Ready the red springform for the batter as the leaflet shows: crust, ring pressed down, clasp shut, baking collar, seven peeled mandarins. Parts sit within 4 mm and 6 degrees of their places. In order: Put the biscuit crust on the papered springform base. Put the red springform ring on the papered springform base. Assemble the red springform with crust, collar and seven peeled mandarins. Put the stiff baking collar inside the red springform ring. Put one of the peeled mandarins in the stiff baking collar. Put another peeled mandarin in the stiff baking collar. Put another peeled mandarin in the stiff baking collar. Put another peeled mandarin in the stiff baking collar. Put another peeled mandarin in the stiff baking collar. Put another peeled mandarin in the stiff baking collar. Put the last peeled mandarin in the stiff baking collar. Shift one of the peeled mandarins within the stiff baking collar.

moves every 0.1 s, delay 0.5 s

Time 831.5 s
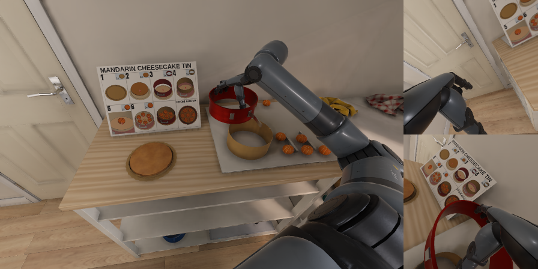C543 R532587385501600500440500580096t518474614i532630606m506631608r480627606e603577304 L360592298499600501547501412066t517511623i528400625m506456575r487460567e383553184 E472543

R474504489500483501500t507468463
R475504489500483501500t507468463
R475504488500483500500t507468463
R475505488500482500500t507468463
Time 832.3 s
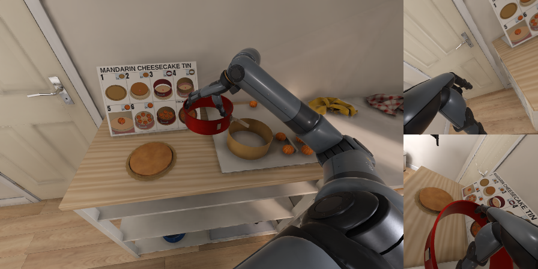C543 R508591374500600500407500537096t518474614i532630606m506631608r480627606e594580311 L360592298499600501547501412066t517511623i528400625m506456575r487460567e383553184 E472543

R475507488500482500500t507468463m500510492
R475507488500483500500t507468463
R474507488500483500500t507468463
R474508488500483500500t507468463
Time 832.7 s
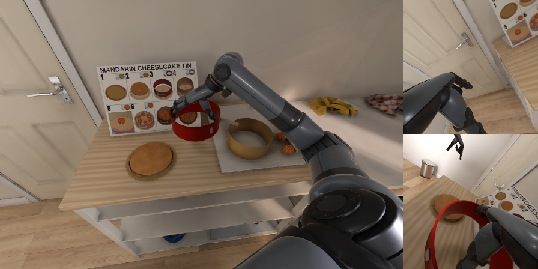C543 R498593369500600500401500514096t518474614i532630606m506631608r480627606e587581316 L360592298499600501547501412066t517511623i528400625m506456575r487460567e383553184 E472543

R475510488500483500500t507468463
R475511489500483500500t507468463
R474510489500482501500t507468463
R474509489500482501500t507468463
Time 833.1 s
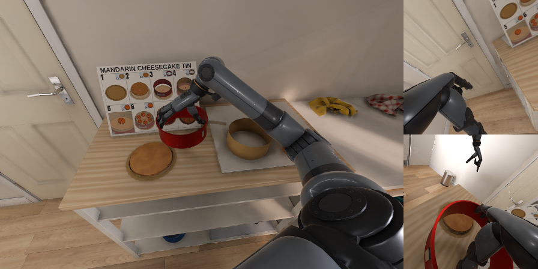C543 R486597362500600500402500483096t518474614i532630606m506631608r480627606e577582320 L360592298499600501547501412066t517511623i528400625m506456575r487460567e383553184 E472543

R475508488500483500500t507468463
R475508488500483500500t507468463
R474509488500483500500t507468463
R477511489500485500500t507468463
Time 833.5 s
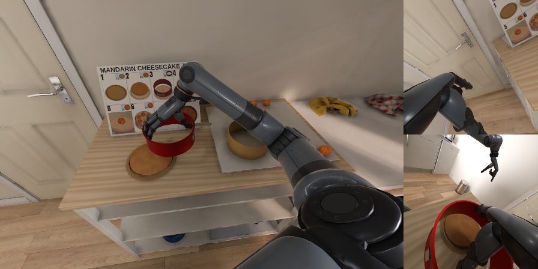C543 R474602357500600500410500457096t518474614i532630606m506631608r480627606e566583324 L360592298499600501547501412066t517511623i528400625m506456575r487460567e383553184 E472543

R481512491501487500500t507468463
R487511494501491501500t507468463
R493511496500495501500t507468463
R498509498500498500500t507468463
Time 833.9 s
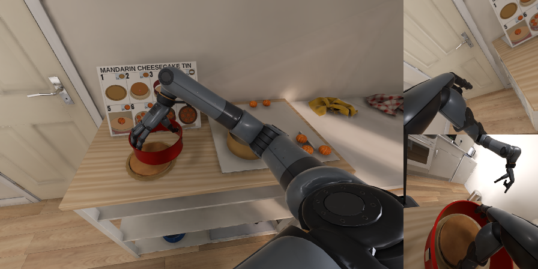C543 R465606352500600499423499436096t518474614i532630606m506631608r480627606e554582326 L360592298499600501547501412066t517511623i528400625m506456575r487460567e383553184 E472543

R500504499t507468463m500511492
R500501500t507468463
Rt507468463
Rt507468463
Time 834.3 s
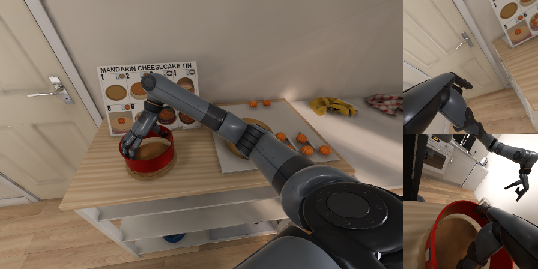C543 R457611348500600500437500422096t518474614i532630606m506631608r480627606e543582326 L360592298499600501547501412066t517511623i528400625m506456575r487460567e384553184 E472543

Rt507468463
Rt507468463
Rt507468463
Rt507468463
Rt507468463
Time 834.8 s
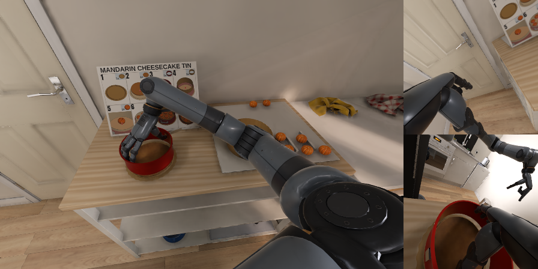C543 R456614348500600500438500421096t518474614i532630606m506631608r480627606e542583326 L360592298499600501547501412066t517511623i528400625m506456575r487460567e383553184 E472543

Rt507468463
Rt507468463
Rt507468463
Rt507468463
Rt507468463
Rt507468463
Rt507468463m500512492
Rt507468463m500512492
Rt507468463m500512492
Rt507468463m500511492
Rt507468463
Rt507468463
Rt507468463
Rt507468463
Rt507468463
Rt507468463
Rt507468463
Rt507468463
Rt507468463m500510492
Rt507468463
Rt508468463
Rt508468463
Rt507468463
Rt507468463
Rt507468463
Rt508468463
Rt508468463
Rt508468463
Rt507468463
Rt507468463
Rt508468463
Rt508468463
Rt508468463
Rt507468463
Rt507468463
Rt508468463
Rt508468463
Rt508468463
Rt507468463
Rt507468463
Rt508468463
Rt508468463
Rt508468463
Rt507468463
Rt507468463
Rt508468463
Rt508468463
Rt508468463
Rt508468463
Rt508468463
Rt507468463
Rt507468463
R500500500t508468463
R500504499500500499500t508468463
R501508498t508468463
R501509499t508468463
R500508499t508468463
R500507499t507468463
R500507500t507468463
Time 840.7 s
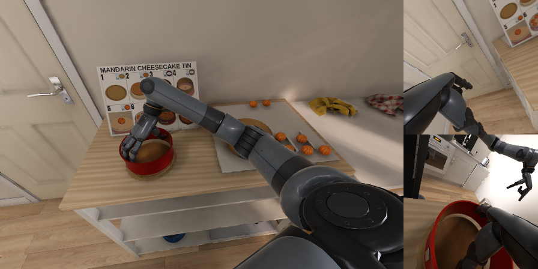C543 R456614348500600500438500421096t518474614i532630606m506631608r480627606e542583326 L360592298499600501547501412066t517511623i528400625m506456575r487460567e383553184 E472543

R500506500t508468463
R500505499t508468463
R500507500t508468463
R500508500t508468463
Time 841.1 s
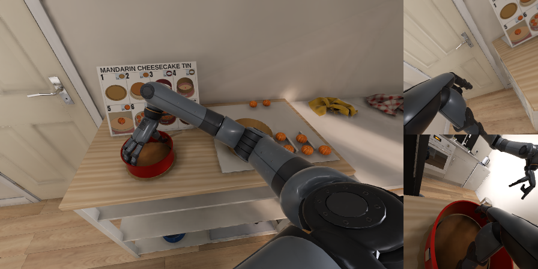C543 R456618347501600500438500421096t518474614i532630606m506631608r480627606e542584325 L360592298499600501547501412066t517511623i528400625m506456575r487460567e383553184 E472543

R500508500t508468464
Rt508468464
Rt508468464
R500508500t508468464
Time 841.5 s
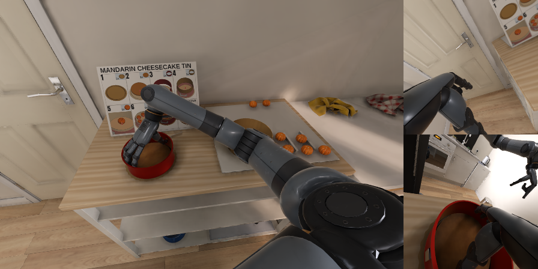C543 R456620347500600500438500421096t518474614i532630606m506631608r480627606e542585325 L360592298499600501547501412066t517511623i528400625m506456575r487460567e383553184 E472543

Rt508468464
Rt508468464m500512492
Rt508468464
Rt508468464
Rt508468464
Rt508468464
Rt508468464
Rt508468464
Rt508468464
Rt508468464
Rt508468464
Rt508468464m500512492
Rt508468464
Rt508468464
Rt508468464
Rt508468464
Rt508468464
Rt508468464
Rt508468464
Rt508468464
Rt508468464
Rt508468464
Rt508468464m500513492
Rt508468464
Rt508468464
Rt508468464m500512492
Rt508468464
Rt508468464
Rt508468464
Rt508468464
Rt508468464m500511492
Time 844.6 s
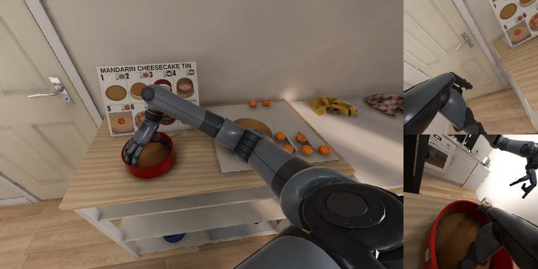C543 R455620348500600500438500421096t518473613i532630606m506630608r480627607e542585325 L360592298499600501547501412066t517511623i528400625m506456575r487460567e383553184 E472543

Rt508468464
Rt508468464
Rt508468464
Rt508468464
Rt508468464
Rt508468464
Rt508468464
Rt508468464
Rt508468464
Rt508468464
Rt508468464m500511491
Rt508468464
Rt508468464
Rt508468464
Rt508468464
Rt504482488i500497504m500503500r499512492
Rt500498501i499491508m500493507r500498504
R500507500t499506505i499487510m500489509r501492508
R500504500t499508505i498485510m500488509r501489508
R499494500t499509504i499488508m500487509r501486509
R499488498i499495503m500495503r501493504
R499485497i500496502m500495503r500495503
R500479499t500502501i500498501m500497502
R501472501t499503501i499491503m500494502
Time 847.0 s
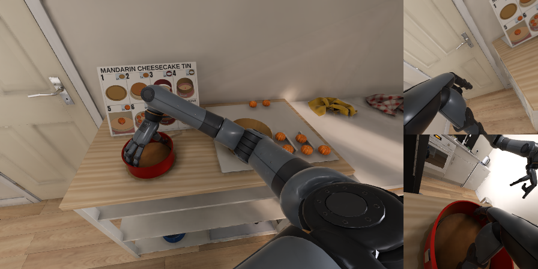C543 R456621347500600500438500421096t518473615i531622613m506625613r480625610e542585325 L360592298499600501547501412066t517511623i528400625m506456575r487460567e383553184 E472543

R502463505500501500500t500495497i500499501m500498501
R505462512t500499500
R511487525500502500500
R515515536499504500500t500502501
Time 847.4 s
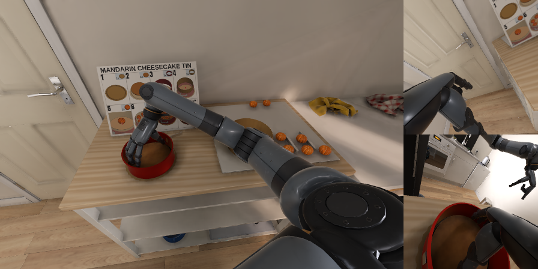C543 R455618347501600500438500421096t517482620i530612620m506614620r481613618e542584325 L360592298499600501547501412066t517511623i528400625m506456575r487460567e383553184 E472543

R517530540499504500500
R515533535500503501500
R509531521
R505525506501501500500
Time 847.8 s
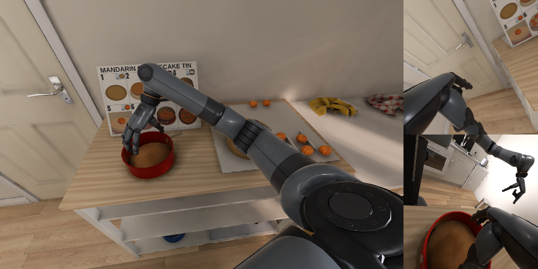C543 R456602349500600500438500422096t517481619i529609622m506611622r482611619e541578328 L360592298499600501547501412066t517511623i528400625m506456575r487460567e383553184 E472543

R508514494
R514504488e524510498
R516500485e527509498
R514500483
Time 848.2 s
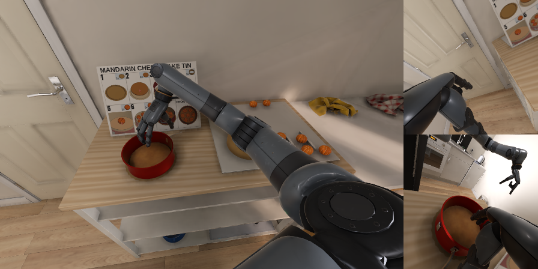C543 R462610363500600499434499425096t517483620i529610621m506611622r482611619e540577328 L360592298499600501547501412066t517511623i528400625m506456575r487460567e383553184 E472543

R509500481
R506500481
R503500483
R501500485
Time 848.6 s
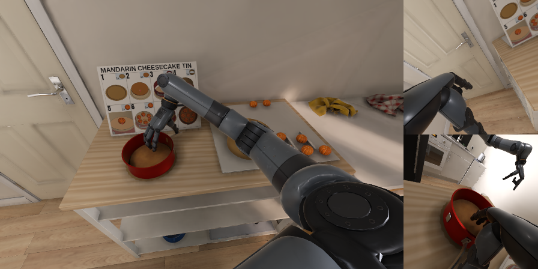C543 R467619364500600500433500426096t517483620i529610621m506611622r482611619e545581327 L360592298499600501547501412066t517511623i528400625m506456575r487460567e384553184 E472543

R500500488
R500499492
R503493500
R505485507
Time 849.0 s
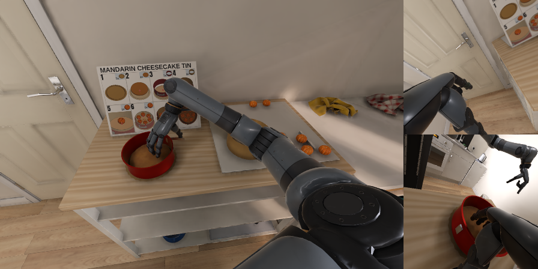C543 R471619356500600500433500426096t517483620i529610621m506611622r482611619e554585325 L360592298499600501547501412066t517511623i528400625m506456575r487460567e383553184 E472543

R504475507
R502469503
R500473500
R500481499
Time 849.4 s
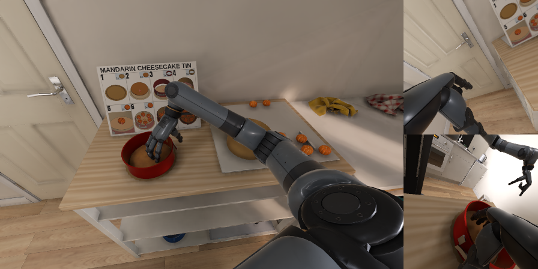C543 R471619351500600500433500426096t517483620i529610621m506611622r482611619e557587324 L360592298499600501547501412066t517511623i528400625m506456575r487460567e383553184 E472543

R500490500
hold
hold
hold
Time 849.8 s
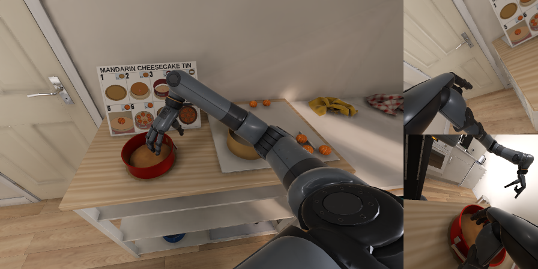C543 R473609353499600500433499426096t517483620i529610621m506611622r482611619e557583326 L360592298499600501547501412066t517511623i528400625m506456575r487460567e383553184 E472543

R510498502500504500500
R522496504500509500500
R535496505500513500500
R544496506500516500500 L501499500500500501500
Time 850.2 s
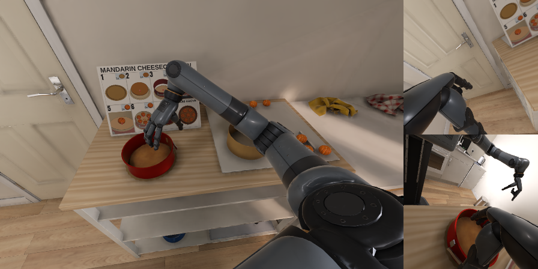C543 R473604353500600500433499426096t517483620i529610621m506611622r482611619e556581327 L360592298499600501547501412066t517511623i528400625m506456575r487460567e383553184 E472543

R548494506500517500500
R548492506500517500500
R549494506500517500500
R549496506499518500500
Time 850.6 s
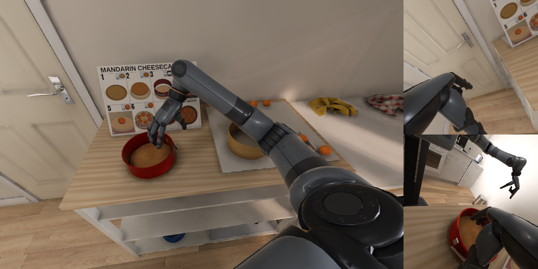C543 R476603354500600500430500429096t517483620i529610621m506611622r482611619e561581326 L360592298499600501547501412066t517511623i528400625m506456575r487460567e384553184 E472543

R549496505499518500500
R549496505500517499500
R548497505500517499500
R547498506499518500500
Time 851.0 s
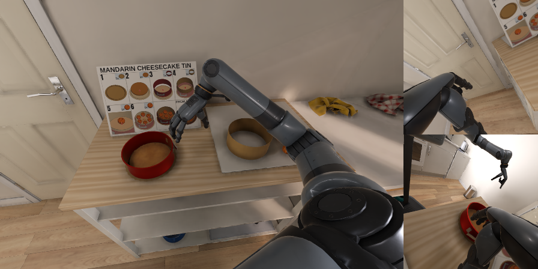C543 R494601357499600500415500448096t517483620i529610621m506611622r482611619e581582319 L360592298498600501547501412066t517511623i528400625m506456575r487460567e383553184 E472543

R547497507499518499500
R547497508500517499500
R544498508500516499500
R539501507500515499500e512500480
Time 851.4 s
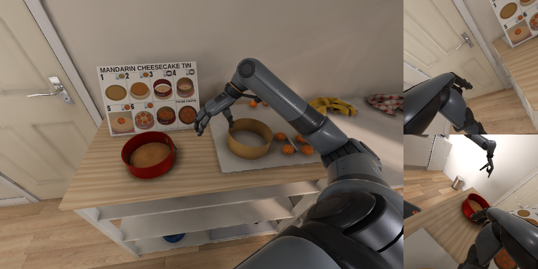C543 R519598360499600500403499476096t517483620i529610621m506611622r482611619e598580307 L360592298498600501547501412066t517511623i528400625m506456575r487460567e383553184 E472543

R528506505500511499500e508501485
R518509503500506500500e504503490
R508507502500503500500
R502504501
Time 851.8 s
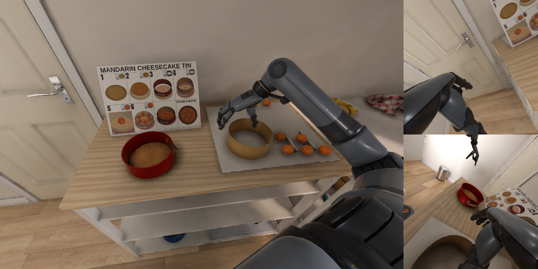C543 R539597363499600500400499503096t517483620i529610621m506611622r482611619e609579295 L360592298498600501547501412066t517511623i528400625m506456575r487460567e383553184 E472543

hold
hold
hold
R500509500
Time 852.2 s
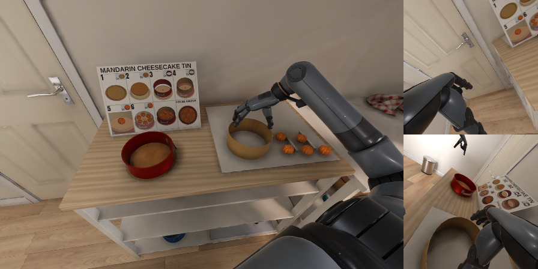C543 R552599366499600500402499520096t517483620i529610621m506611622r482611619e612580288 L360592298498600501547502412066t517511623i528400625m506456575r487460567e383553184 E472543

R501519500
R500526500
R500528500
R500524499
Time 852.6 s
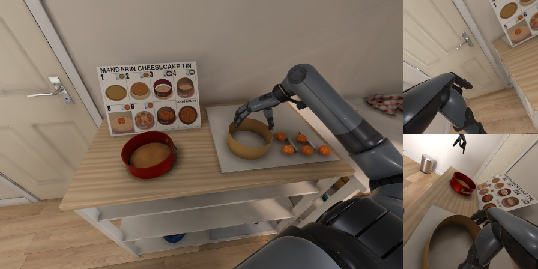C543 R553600366499600501402499521096t517483620i529610621m506611622r482611619e613580287 L360592298498600501547501412066t517511623i528400625m506456575r487460567e383553184 E472543

R500517500
R500508500
hold
hold
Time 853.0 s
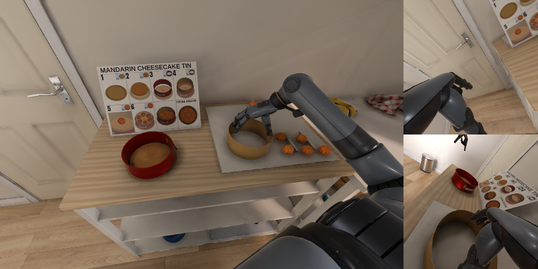C543 R553609366500600500402500521096t517483620i529610621m506611622r482611619e612583285 L360592298498600501547501412066t517511623i528400625m506456575r487460567e383553184 E472543

R500500500
Rt500497498i500503498m500503498r500503498
Rt500491496i501509494m500509494r499508495
Rt500487493i502514490m500512491r499510493
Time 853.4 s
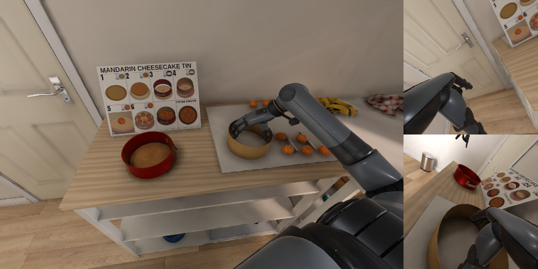C543 R553615366499600500402499521096t517483620i529610621m506611622r482611619e612585284 L360592298498600501547501412066t517511623i528400625m506456575r487460567e383553184 E472543

Rt500484488i502514489m500513490r499512491
Rt500489490i501512490m500512491r499513489
Rt501488490m500513491r499513490
Rt502485488i501507495m500513491r499513490
Rt503481485i501506496m500512492r499512491
Rt503477482i501506496m500512492r499513490
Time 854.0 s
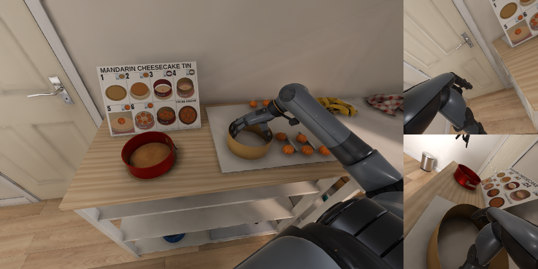C543 R553615366499600500402499521096t517474616i530617616m506619617r481618614e612585284 L360592298498600501547501412066t517511623i528400625m506456575r487460567e383553184 E472543

Rt503474479i501506495m500513491r499514490
Rt504471476i501506495m500513491r498514489
Rt504469473m500514490r498515489
Rt505467470i501507495m500515490r498516488
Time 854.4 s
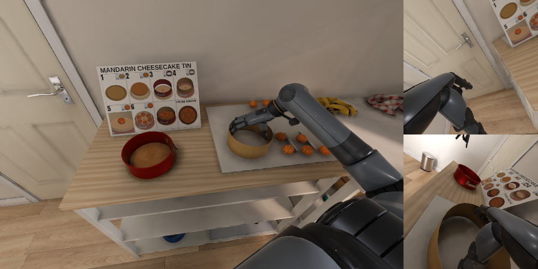C543 R553615366499600500402499521096t515478616i531626609m506624611r480623609e612585284 L360592298498600501547501412066t517511623i528400625m506456575r487460567e383553184 E472543

Rt505465467r498517487
Rt505464466m500516489r498518486
Rt506464464i501508494m500517488r498519485
Rt507464464r498520484
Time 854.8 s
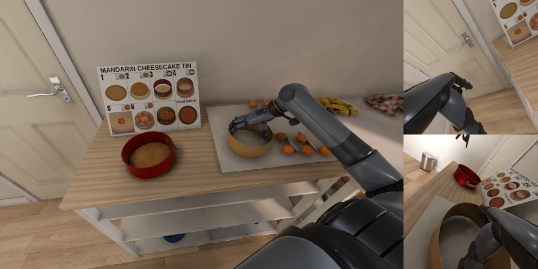C543 R553615366499600500402499521096t515479617i532628607m506626610r480625607e612585284 L360592298498600501547501412066t517511623i528400625m506456575r487460567e383553184 E472543

Rt507463463m500518488r498521483
Rt508463462i501509494m500519487r498522482
R500497500t508462461i501509493m500519486r498523481
R499488500t509462461i501509493r497524480
R496478500500499500500t509462460m500519485r497524479
R488472498500496500500t509461460i501509493r497524477
R478470495499492500500t509461460m500518485r497525476
R466471493499488500500t509461459m500518485r497525475
R458475493500485500500t509460459i501508493m500518485r497526474
R453479493500483500500t509460459m500518485r497526473
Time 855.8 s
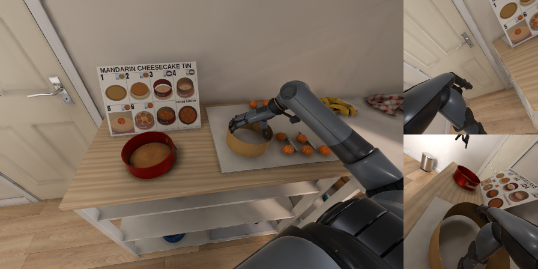C543 R553613366500600501402499521096t516481618i532629607m506629609r480626607e612585284 L360592298498600501547501412066t517511623i528400625m506456575r487460567e383553184 E472543

R451483493500483500500t509460459m500518485r497527473
R452486493500483501500t510460459r497527472
R452488492500483501500t510459458r497527472
R451488492500482501500t510459458r497527471
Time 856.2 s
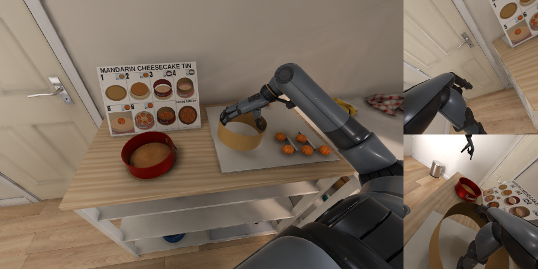C543 R541599364500600500400500506096t517482618i532630606m506630608r480626607e610580292 L360592298498600501547502412066t517511623i528400625m506456575r487460567e383553184 E472543

R450489492500482501500t509459458i501506495
R449493492500483501500t509459458
R450497492500483501500t509459458i501505496
R452499493500483501500t509459458
